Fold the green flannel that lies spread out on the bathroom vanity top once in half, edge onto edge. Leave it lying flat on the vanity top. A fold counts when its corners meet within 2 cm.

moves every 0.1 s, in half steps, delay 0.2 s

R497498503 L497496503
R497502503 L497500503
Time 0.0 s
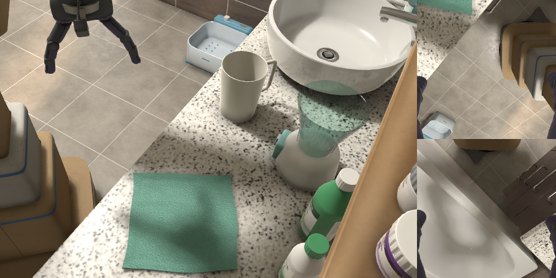C551 R373623340500600500597500525126t500426646i500574647e320541348 L458618384500600500403500475126t500575646i500426647e475529434

R497510503e505526493 L497512503e496510495
R496524501e505548491 L496524501e493520498
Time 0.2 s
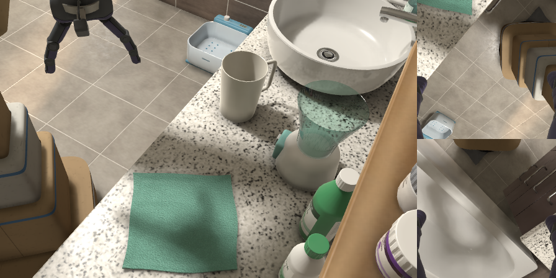C551 R373623340500600500597500525126t500426646i500574647e320541349 L458618384500600500403500475126t500575646i500426647e475529434

R496536501e505558491 L497534500e493532498
R497546503e505564491 L498544501e498540494
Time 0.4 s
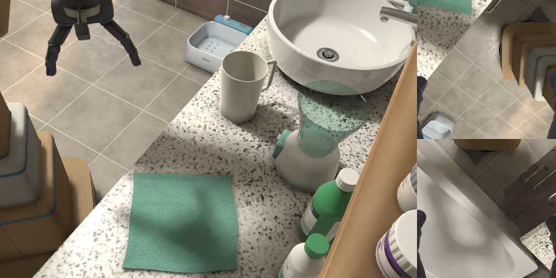C551 R373625340500600500597500525126t500426646i500574647e320543348 L458621384500600500403500475126t500575646i500426647e475530434

R497552503e507564489 L497550503e501542492
R497542503e505554493 L497542503e499538496
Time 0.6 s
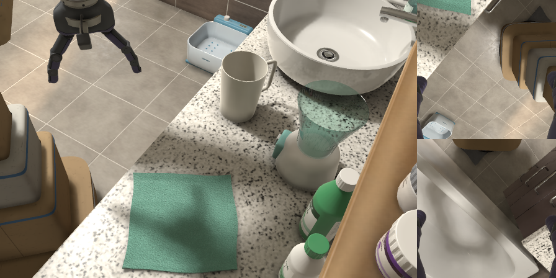C551 R373630340500600500597500525126t500426646i500574647e320549346 L458625384500600500403500475126t500575646i500426647e474533434

R497534503e503546497 L497534503e497536497
R496538501e503544497 L497534503e499538496
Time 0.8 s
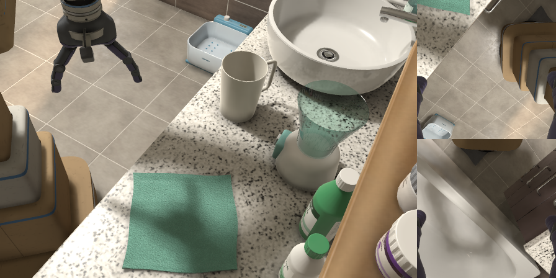C551 R373636340500600501597500525126t500426646i500574647e321556345 L458631384500600500403500475126t500575646i500426647e474538433

R497536503e504542499 L497534503e499538496
R497534503e503538500 L497534500e499536496
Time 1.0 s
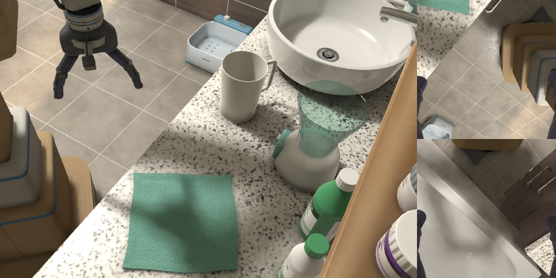C551 R373640340500600500597500525126t500426646i500574647e321561344 L458635384500600500403500475126t500575646i500426647e473541433

R497536503e503540500 L497536500e499538496
R497540503e504542499 L497540503e499542496
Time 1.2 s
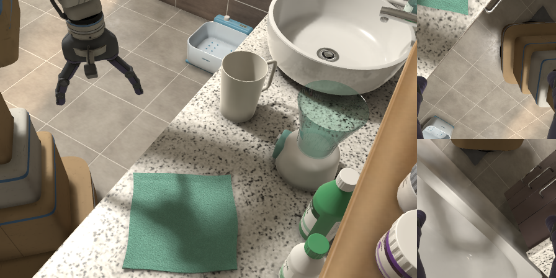C551 R373644340500600500597500525126t500426646i500574647e321566344 L458639384500600500403500475126t500575646i500426647e473546433

R497540503e503542497 L497538503e500542497
R497536503e502540499 L498534501e500540497
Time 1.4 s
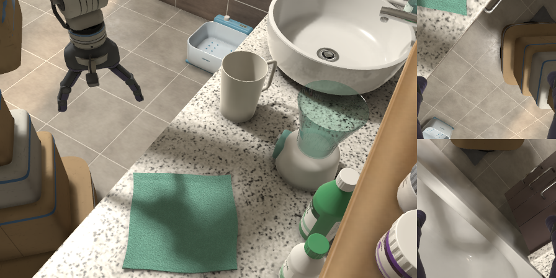C551 R373649340500600500597500525126t500426646i500574647e321570344 L458644384500600500403500475126t500575646i500426647e473550433

R497536503e502540499 L497536503e499538496
R497534503e503538500 L497534503e497536497
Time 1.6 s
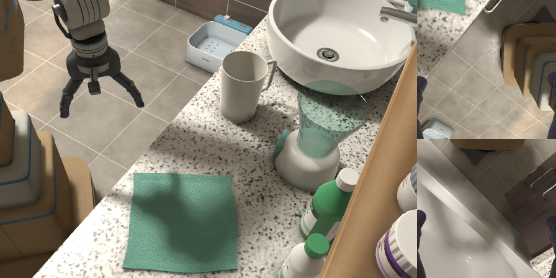C551 R373653340500600500597500525126t500426646i500574647e321575344 L458649384500600500403500475126t500575646i500426647e473554433

R497526500e501534502 L497526503e496536501
R497512500e503522503 L498512501e495524504
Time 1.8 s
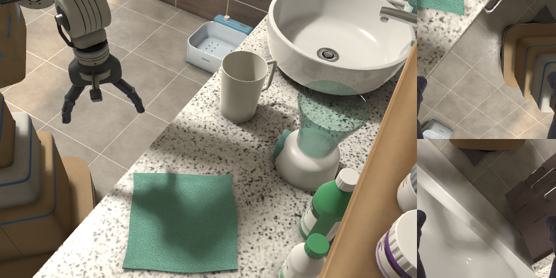C551 R373657340500600500597500525126t500426646i500574647e321579343 L458653384500600500403500475126t500575646i500426647e473558433

R497502503
hold
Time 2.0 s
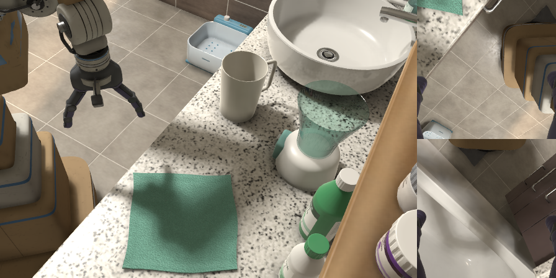C551 R373660340500600500597500525126t500426646i500574647e321583343 L458656384500600500403500475126t500575646i500426647e473562434

hold
hold
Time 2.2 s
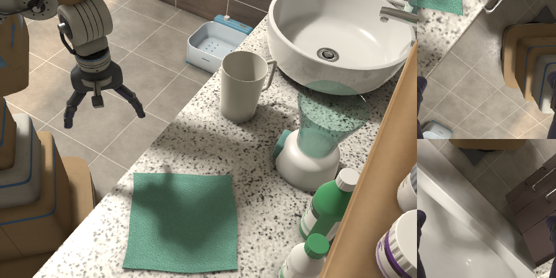C551 R373660340500600500597500525126t500426646i500574647e321584343 L458656384500600500403500475126t500575646i500426647e472564434

hold
L521500491494502499500t500489500i500511500
L548502479490506498500t500488500i500512500
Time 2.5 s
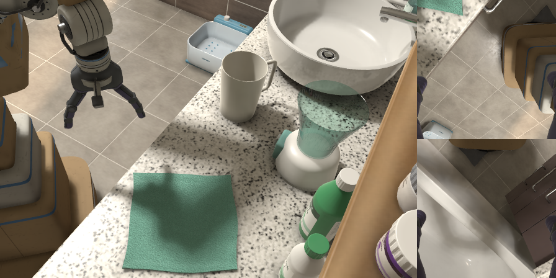C551 R373660340500600500597500525126t500426646i500574647e321584343 L458656384500600500403500475126t500575646i500426647e472563434

L572506468485508497500t500489500i500511500
L585510462482510497500t500492499i500510499
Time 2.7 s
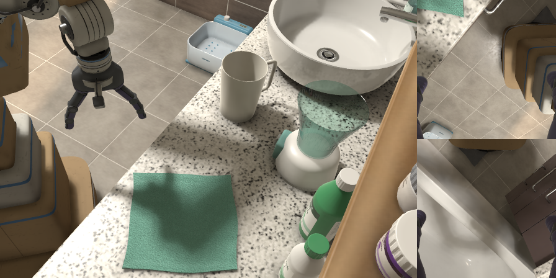C551 R373660340500600500597500525126t500426646i500574647e321584343 L460656383500600498403499476126t500572646i500428647e473564435

L595512459481510495500t500494500i500511500
L594512457481510495500t500495500i500511500
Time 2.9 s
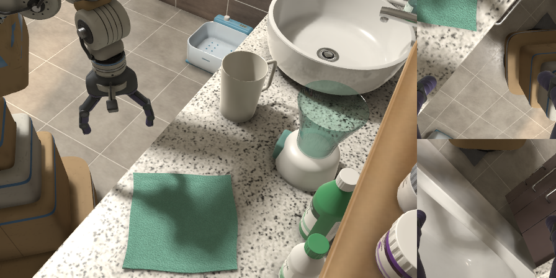C551 R373660340500600500597500525126t500426646i500574647e321584343 L468657379500600493402499479109t500563646i500438647e475567436

L594512457481510495500t500494500i500512500
L592512458479510494500t500493500i500512500
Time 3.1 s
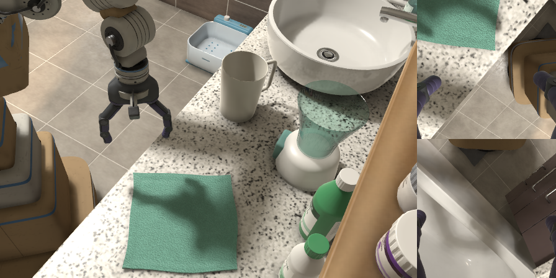C551 R373660340500600500597500525126t500426646i500574647e321584343 L478658374500599487402498483098t500558646i500444647e479571437

L594514457479510494500t500492500i500512500
L592516458481508495500t500492500i500512500
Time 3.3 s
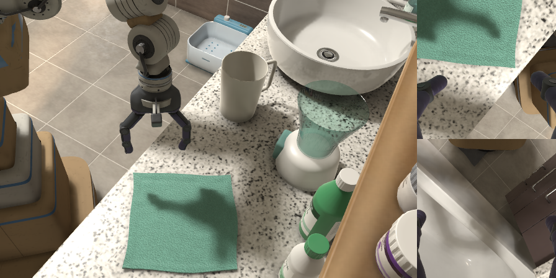C551 R373660340500600500597500525126t500426646i500574647e321584343 L489660369500598480401497487089t500555646i500450647e481574436

L591516460479508494500t500492500i500512500
L591516460478510495500t500492500i500512500e514526466
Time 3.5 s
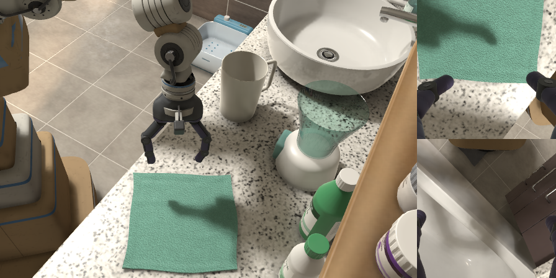C551 R373660340500600500597500525126t500426646i500574647e321584343 L497661365501597474401498490079t500552646i500456647e483578435

L578516465481508495500t500492500i500512500e507518461
L559512475486506496500t500489500i500511500e504516463
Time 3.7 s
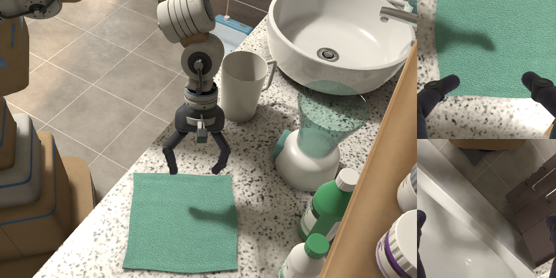C551 R373660340500600500597500525126t500426646i500574647e321584343 L509664359501594466400498494064t500545646i500465647e485581432

L530502486492504496500t500488500i500505500e502510477
Lt500488500i500504500
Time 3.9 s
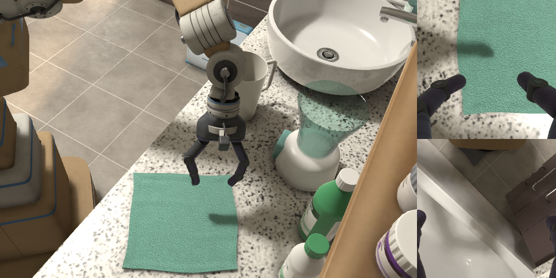C551 R373660340500600500597500525126t500426646i500574647e320584343 L519666354500592460400499497052t500540646i500471647e486583428

Lt500491500i500501500
Lt500493498i500514496
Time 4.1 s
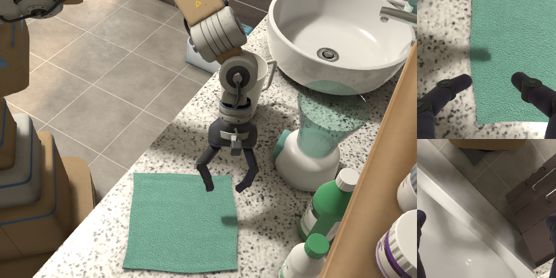C551 R373660340500600500597500525126t500426646i500574647e320584343 L523667353500591458400499499043t500535646i500476647e486584425

Lt500496500i500501500
L498498501t500492498i500510497
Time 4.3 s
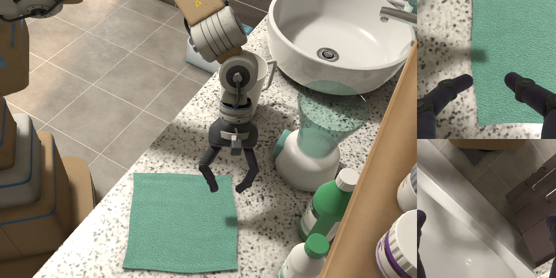C551 R373660340500600500597500525126t500426646i500574647e320584343 L523667352500590457400500499032t500526646i500478647e486584426

L499514496t500499501i500495502
L503542485498498501500e504522466
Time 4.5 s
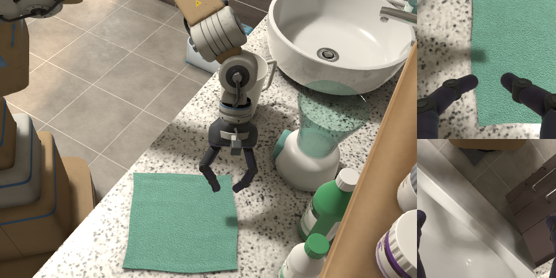C551 R373660340500600500597500525126t500426646i500574647e320584343 L523667352501590457400500499022t500523645i500484645e486584426

L504556476t500502501e502526452
L500556472e501530448
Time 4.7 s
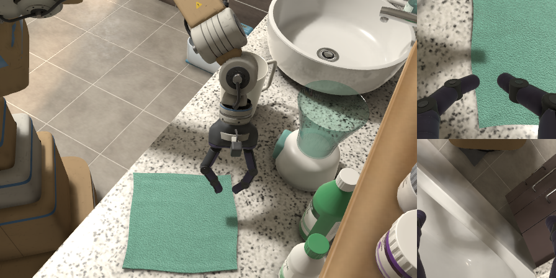C551 R373660340500600500597500525126t500426646i500574647e320584343 L523669352500590457400500499018t500519645i500485645e486584425

L495544475e500528456
L496532485
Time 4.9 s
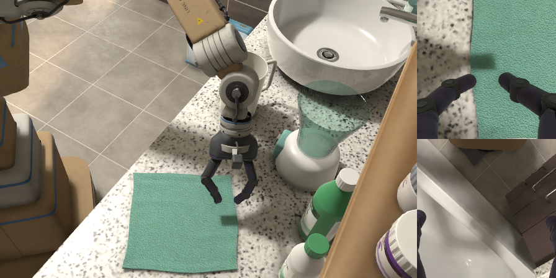C551 R373660340500600500597500525126t500426646i500574647e321584343 L524675349500590457400499498024t500521646i500481647e486587420

L498518494
L497506500
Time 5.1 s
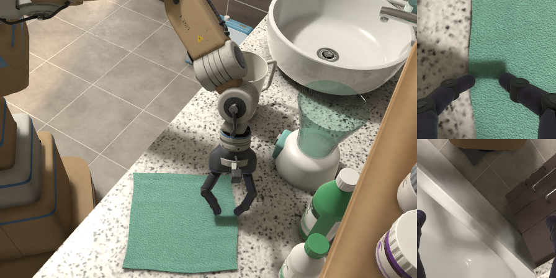C551 R373660340500600500597500525126t500426646i500574647e321584343 L524681346500590457400499498025t500521646i500480647e486590415

L498504501i500498500
L504504502
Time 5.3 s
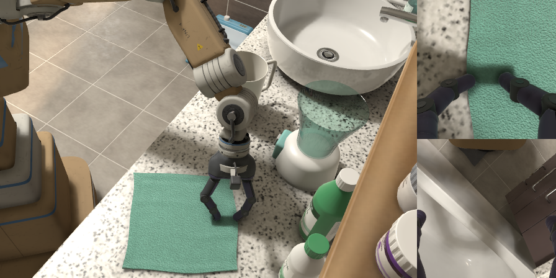C551 R373660340500600500597500525126t500426646i500574647e320584343 L524683345500590456400500498024t500521646i500480646e486591414

L505504503t500496499i500506498
L508504504t500485495i500521492
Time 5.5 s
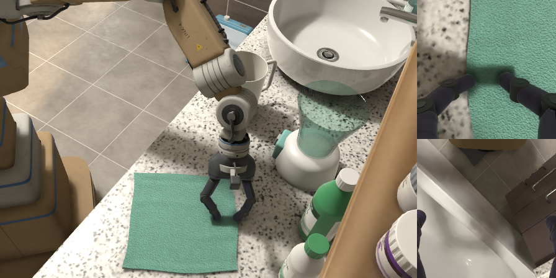C551 R373660340500600500597500525126t500426646i500574647e321584343 L524683345500590456400500498024t500521646i500481646e486592413

L508502504t500474488i500535482
L508500504t500473485i500537477
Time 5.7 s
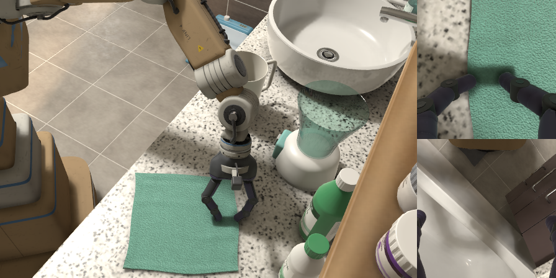C551 R373660340500600500597500525126t500426646i500574647e321584343 L525683345500590456400499498023t500521646i500482645e486592413

L504498505t500476487i500531480
hold
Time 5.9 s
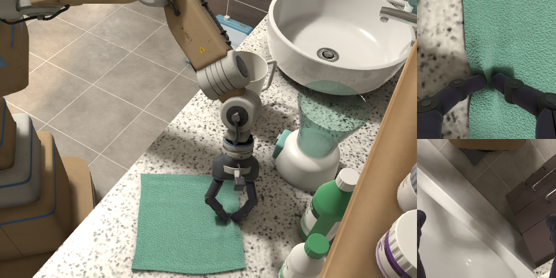C551 R373660340500600500597500525126t500426646i500574647e321584343 L526684345500590456400499498002t500512643i500494641e487593413

L498498504
hold
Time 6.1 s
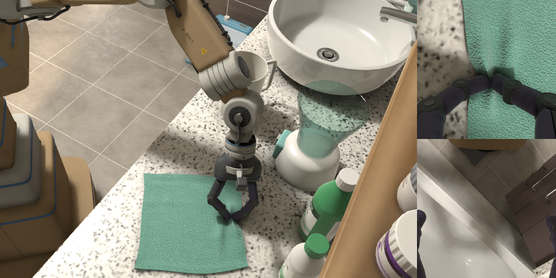C551 R373660340500600500597500525126t500426646i500574647e321584343 L527684345500590456400499498000t500511642i500495641e487593412

Lt500476487
hold
Li500531480
L497496503i500531479
L494484502
L488468502t500476486i500532479
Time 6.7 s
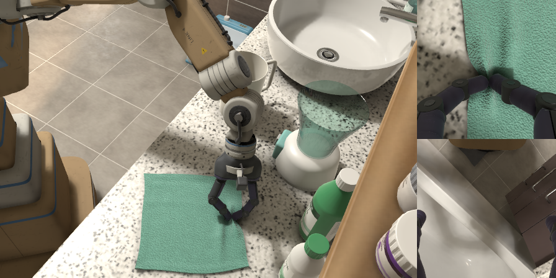C551 R373660340500600500597500525126t500426646i500574647e321584343 L527684345500590456400499498000t500511643i500494642e487594413

L477456500
L467458501
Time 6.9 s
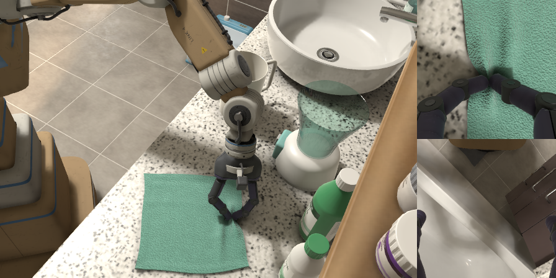C551 R373660340500600500597500525126t500426646i500574647e321584343 L527683345500590456400499498000t500511643i500494642e487593413

L476472502t500475486i500532478
hold
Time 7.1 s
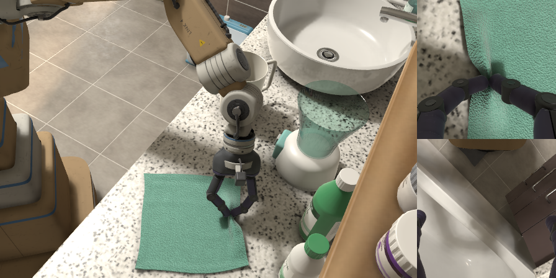C551 R373660340500600500597500525126t500426646i500574647e320584343 L525679345500590456400499498000t500511643i500495642e486589414

hold
hold
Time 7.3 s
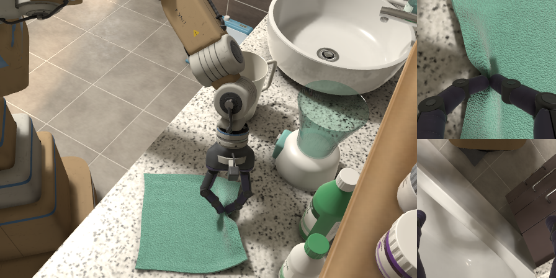C551 R373660340500600500597500525126t500426646i500574647e320584343 L522675345501590456400500498000t500511643i500495642e485586415

L497494503
hold
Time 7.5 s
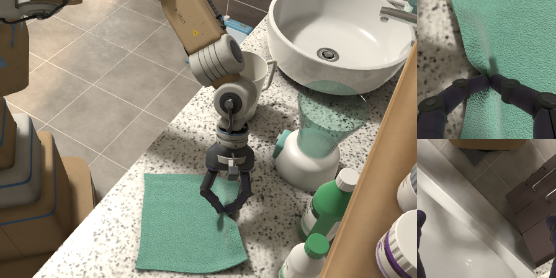C551 R373660340500600500597500525126t500426646i500574647e321584343 L522676345500590456400499498000t500511644i500495642e485586415

L477492500501500494500
L445486498500500487500
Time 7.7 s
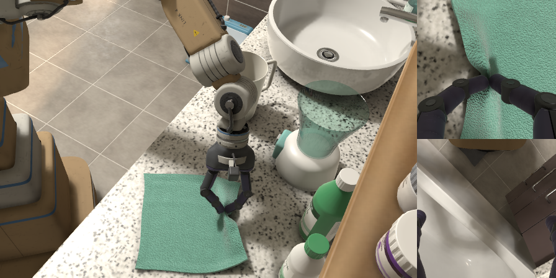C551 R373660340500600500597500525126t500426646i500574647e321584343 L522675345500590456400499498000t500511644i500495642e485586415

L423482498501500479500
L419488499501500473500
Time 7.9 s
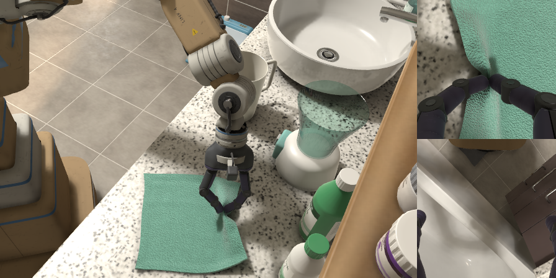C551 R373660340500600500597500525126t500426646i500574647e320584343 L521675345502590456400501498000t500511644i500495642e484585416

L420498500503500469500
L422502499502500468500t500475485e475476469
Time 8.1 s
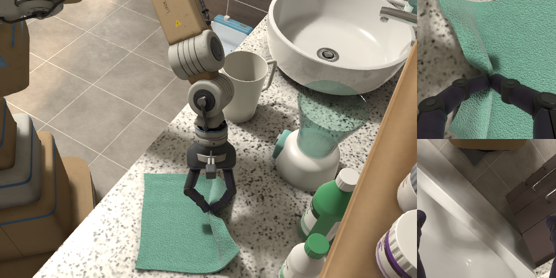C551 R373660340500600500597500525126t500426646i500574647e320584343 L513674344509589456400509498000t500511644i500495642e481579417

L428502500501500466500e482492465
L435504499502500465500i500533477e479502445
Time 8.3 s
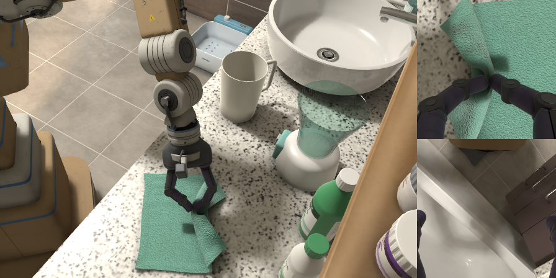C551 R373660340500600500597500525126t500426646i500574647e321584343 L506673344516588456402517498000t500511644i500495642e478574415

L442506498502500465500e468508423
L448508499502500465500e467522411
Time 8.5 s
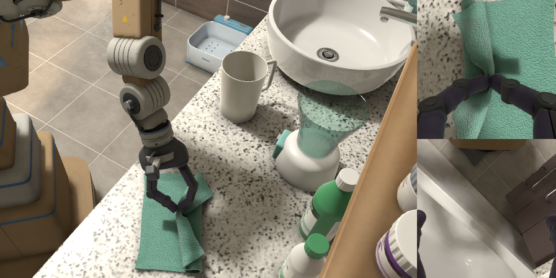C551 R373660340500600500597500525126t500426646i500574647e321584343 L497674344530585457406533498000t500510644i500494643e476572412

L456510500501500466500e480546415
L469512500500500469500e495572424
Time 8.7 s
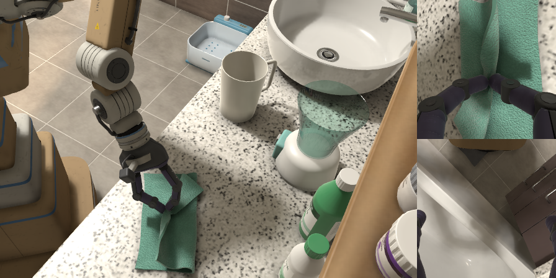C551 R373660340500600500597500525126t500426646i500574647e321584343 L491675344542580457411545498000t500510644i500494643e472573405

L482508499500498477500t500478487i500530480e503570446
L491502502t500490495i500514492e500540472
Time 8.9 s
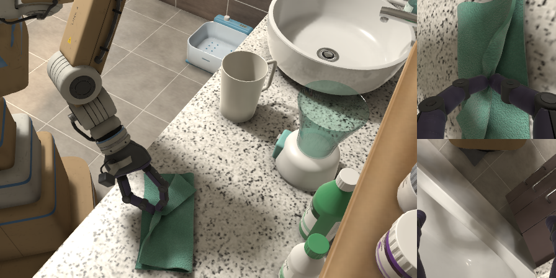C551 R373660340500600500597500525126t500426646i500574647e321584343 L486676344551575457417556499000t500510643i500494643e470577396

Lt500505501i500494502e498512491
L497496503500500497500t500510503i500486504
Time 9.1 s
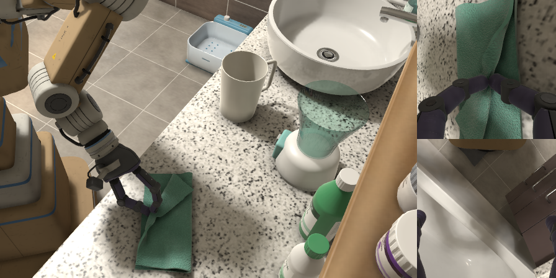C551 R373660340500600500597500525126t500426646i500574647e321584343 L484677344558570457422563498000t500510643i500494643e470584390

Lt500511503i500484504
L498496501t500507502i500488503
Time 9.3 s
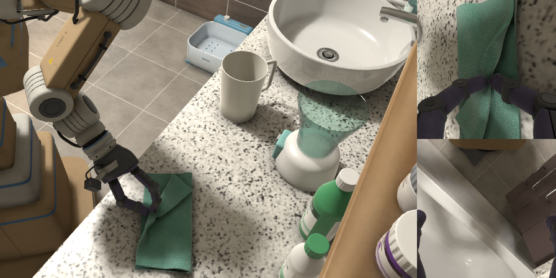C551 R373660340500600500597500525126t500426646i500574647e321584343 L484677344558569457423564498002t500512644i500493643e470585389

Lt500502500i500496500
hold
